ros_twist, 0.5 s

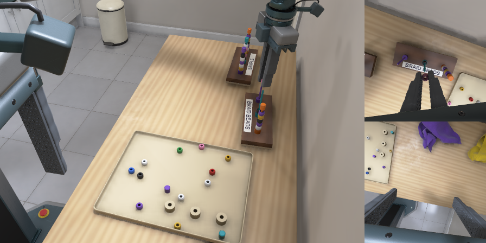R 480 -312 369, 0 0 -100, 0 -100 0, 128. L 757 291 156, -2 -1 -100, 39 -92 0, 15. Base. Camera 669 -450 655, -13 72 -68, 98 18 0

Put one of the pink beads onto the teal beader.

right_twist: {linear: {x: 0.000, y: -0.001, z: 0.000}, angular: {x: 0.00, y: 0.00, z: 0.00}}
right_gripper: {position: 0.128}
left_twist: {linear: {x: 0.007, y: 0.003, z: 0.002}, angular: {x: 0.00, y: 0.00, z: 0.00}}
left_gripper: {position: 0.000}
cmd_vel: {linear: {x: 0.000, y: 0.000}, angular: {z: 0.000}}
